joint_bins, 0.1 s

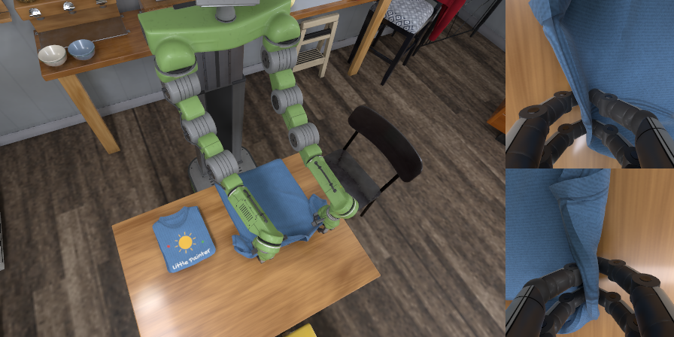R joints -7 44 22 26 43 -120 48, 646 -116 30, -10 3 -99, 100 0 -10, 0, tips 18 -3 146, 18 10 149, -18 7 148, -18 -8 148. L joints -2 43 19 32 45 -123 45, 648 168 30, -9 -3 -100, -100 1 9, 0, tips 19 5 147, 18 -10 149, -18 -7 146, -18 4 147. Torso joints 638. Base. Camera 863 -344 1205, -43 27 -86, 44 90 6

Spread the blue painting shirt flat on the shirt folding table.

128 127 128 129 127 130 127 0 128 128 128 128 128 128 128 128 128 128 128 128 128 130 126 128 126 131 126 1 128 128 128 128 128 128 128 128 128 128 128 128 128 128 128 128
